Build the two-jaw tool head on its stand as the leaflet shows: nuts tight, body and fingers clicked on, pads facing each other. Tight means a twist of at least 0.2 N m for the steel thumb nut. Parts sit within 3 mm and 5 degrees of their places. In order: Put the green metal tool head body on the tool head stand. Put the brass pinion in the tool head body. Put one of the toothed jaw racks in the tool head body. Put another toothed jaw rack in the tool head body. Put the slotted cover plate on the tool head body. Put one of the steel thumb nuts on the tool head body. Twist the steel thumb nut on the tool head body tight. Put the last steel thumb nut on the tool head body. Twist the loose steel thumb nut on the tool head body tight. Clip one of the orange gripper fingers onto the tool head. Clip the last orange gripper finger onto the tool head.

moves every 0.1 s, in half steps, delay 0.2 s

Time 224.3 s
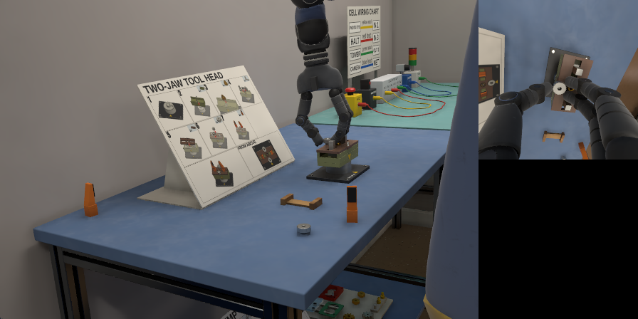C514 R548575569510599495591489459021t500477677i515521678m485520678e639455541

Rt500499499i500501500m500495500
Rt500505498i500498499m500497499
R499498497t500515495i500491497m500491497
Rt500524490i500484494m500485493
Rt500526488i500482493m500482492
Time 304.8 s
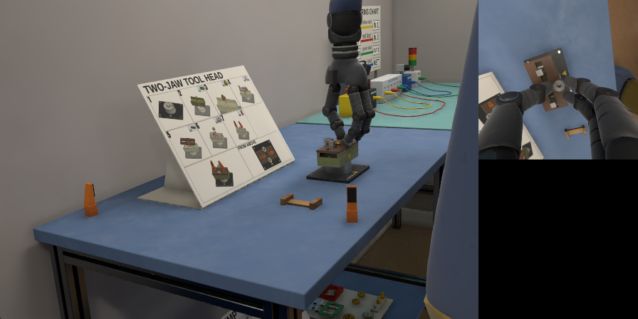C514 R559571562500600500557500418018t500479677i515520678m485519678e654437532

R500496496500400500500e481476488
R498498495500400500500
R498496495500400500500
R500496496500402500500e482478486
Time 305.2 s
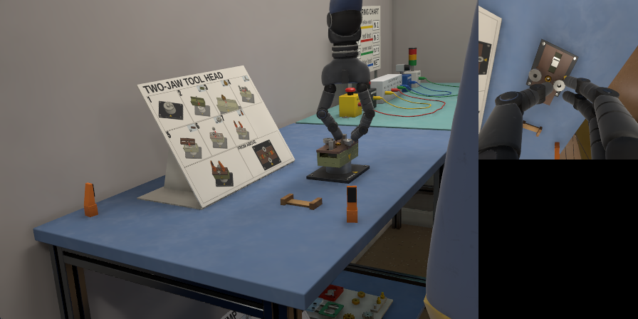C514 R559571562500600500598500478018t500479677i515520678m485519678e651432529

R500496496500404500500
R500496496500406500500e495496497
R502498496500404500500e504508506
R502498496500408500500e504510506
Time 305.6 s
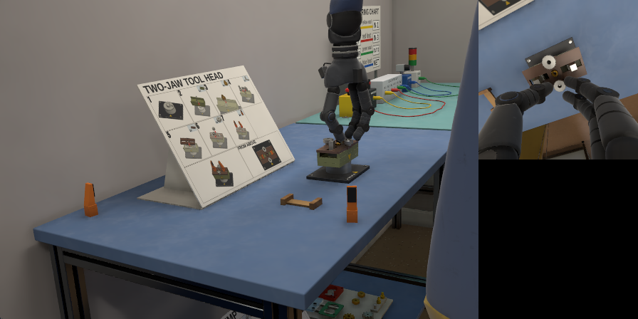C514 R559571561500600500582500557018t500479677i515520678m485519678e647426525

R502500496500428500500e508518511
R500502496500452500500e513528518
R499504497500474500500e512532520
R499504497e509530518
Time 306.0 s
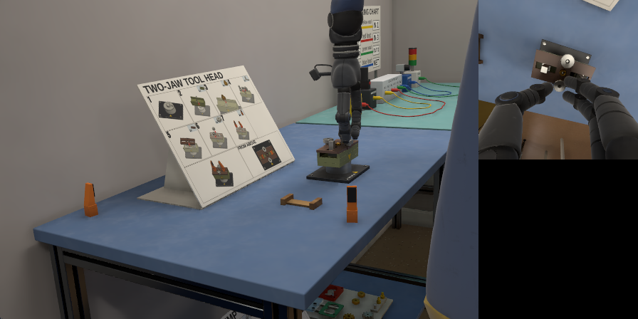C514 R560571561500600500531500595018t500479677i515520678m485519678e648427526

Re505522512
R499498497
hold
hold
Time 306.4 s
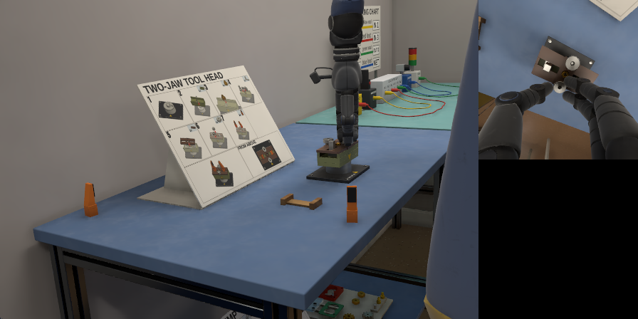C514 R560573561500600500519500598018t500479677i515520678m485519678e651431529

hold
R499498497
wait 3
Rt500505500i500495500m500496500
hold
Rt500505500i500495500m500496500
Rt500501499i500498499m500499499
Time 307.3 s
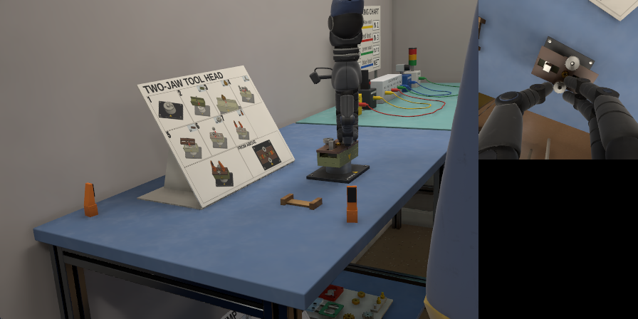C514 R560573561500600500520500598017t500479677i515519678m485519678e651432529

Rt500504498i500497498m500497499
Rt500507497i500494497m500495498
hold
Ri500495499
Rt500504499i500498500m500497499
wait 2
R499498497500516500500e509526513
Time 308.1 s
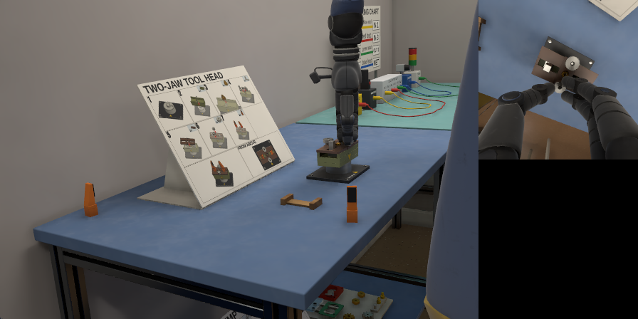C514 R560573561500600500520500598011t500483676i515515678m485517678e651432529

R499498497500532500500e523548525
R499500497500548500500t500504498i500497499m500497499e533574537
R498500499500560500500i500497499e535588541
R500500500500566500500i500497499
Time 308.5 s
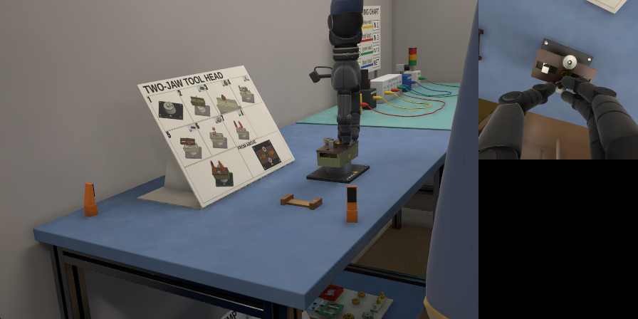C514 R560572561500600500535500594009t500484676i515515678m485516677e654436531

R499500497501566498500
R497500496501566498500i500499500
R497500496500566500500m500499500
R499500497500566500500
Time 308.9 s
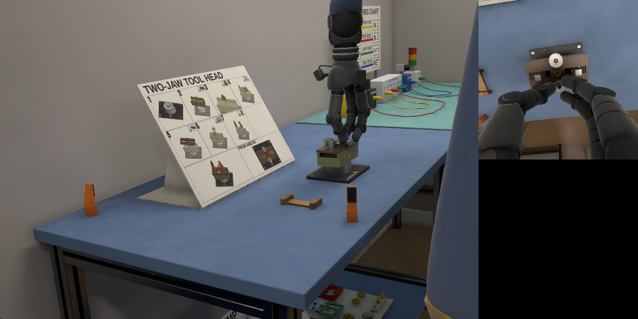C514 R559572561500600500574500567007t500484675i515514677m485515677e659447536

R501500498500568500500
R501502498500568500500t500502500
R499502497500566500500t500503500i500498500m500498500e500512504
R499502497500566500500t500503499i500498499e496500500
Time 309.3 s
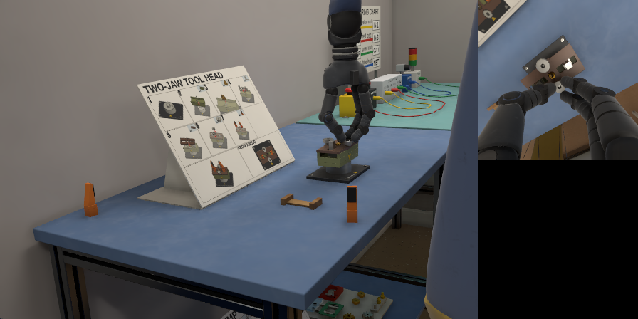C514 R559572562500600500597500523007t500485675i515513677m485515677e660452538

R499502497500566500500t500504499i500497499m500497499
R501502498500566500500t500505499
R502502496500568500500e504518506
R500502496500568500500
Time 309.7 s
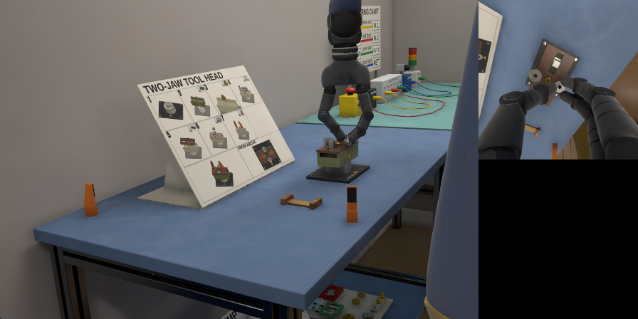C514 R559572562500600500597500475006t500486675i515514677m485514677e660452538

R499502497500566500500
R499502497500566500500
R500502496501566498500e499516506
R500502496500566500500
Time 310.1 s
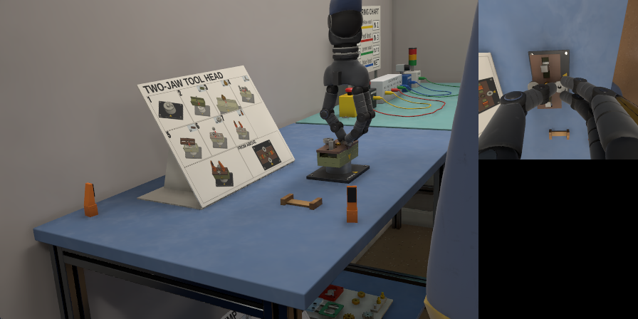C514 R559572562500600500573501432005t500486676i515513677m485514677e662455539

R500502496500566500500
R500502496500566500500e500510504
R500502496500566500500e493486496
R500502496500566500500e493486496
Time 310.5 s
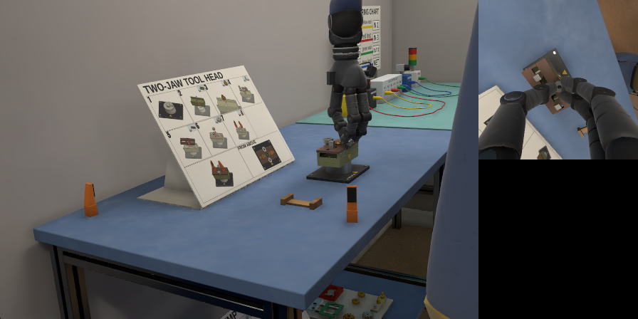C514 R560572562500600501533501405005t500486676i515513677m485514677e662458540

R500502496500566500500
R500502496499566502500
R500502496499566502500e502518505
R500502496498568499500
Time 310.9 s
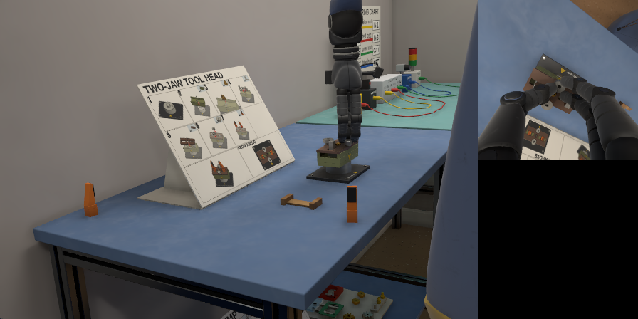C514 R560572562500600501484501401005t500486676i515513677m485513677e662456539

R500502496498566499500e497500501
R500502496500566500500e497486496
R500502496500566500500
R500502496500566500500e505510503
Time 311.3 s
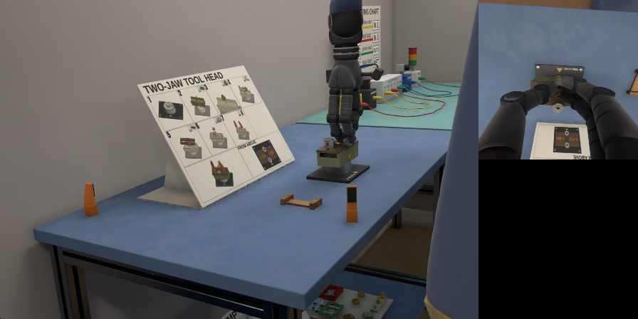C514 R560572562501600501439501421005t500486676i515513677m485514677e662457539

R500502496499566502500t500504498i500497499m500497499
R500502496499568502500
R500502496500568500500e504514505
R500502496500566500500e497500501
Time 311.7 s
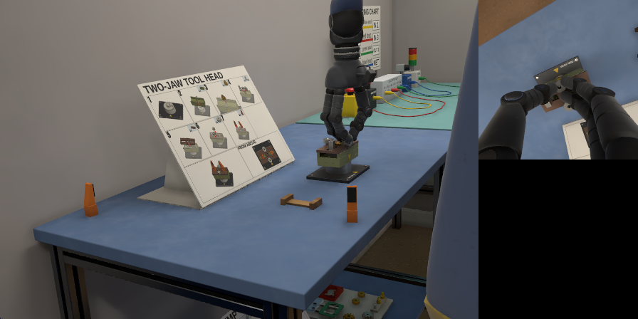C514 R561572562500600500409501459003t500488675i515513677m485514677e662457539

R498502495500566500500
R500502496500566500500
R499502497500564500500t500501500e500500500
R499502497500554500500e494482495
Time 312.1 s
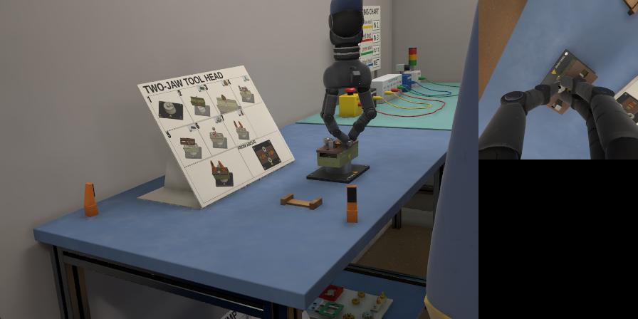C514 R561572562501600500400501507001t500489674i515512677m485514677e663457540

R499502497502542501500e496488495
R501502498502524501500
R501502498
R501502498500502500500
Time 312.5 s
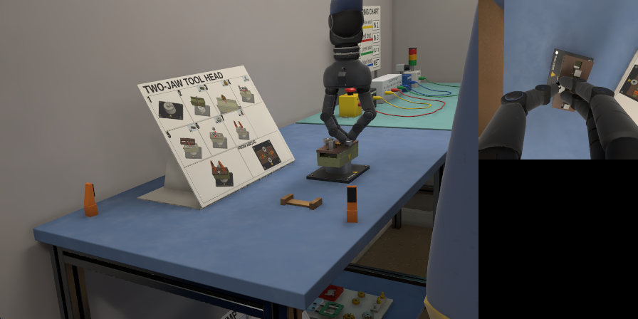C514 R561572561501600500408500540000t500490674i515511677m485514677e662455539

R499498497500500500500
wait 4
Rt500499500i500499499m500497499
Rt500494502i500503500m500501500
Rt500489503i500508501m500505501
Rt500488503i500509501m500506501
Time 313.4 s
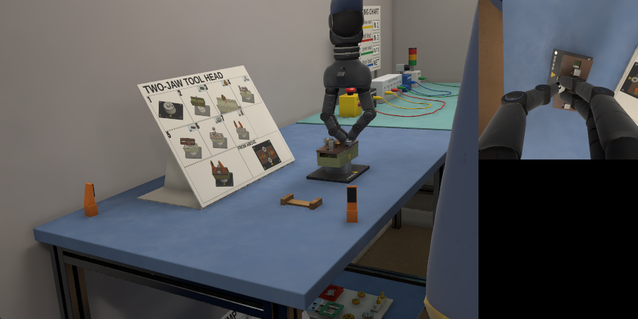C514 R561572561500600500410500543000t500490674i515512677m485514677e662455539

Rt500488503i500507501m500506501
Rt500494501
R499496497t500498500
Rt500501500
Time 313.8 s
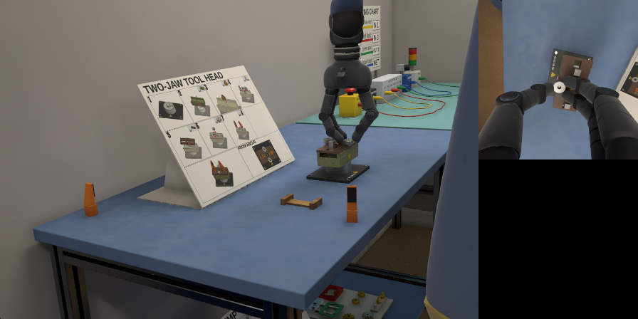C514 R561572561500600500410500543018t500479676i515519678m485519678e662455539

hold
Rt500501500
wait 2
R501498498502500501500
R501500498504500506500
R503502499504500509500
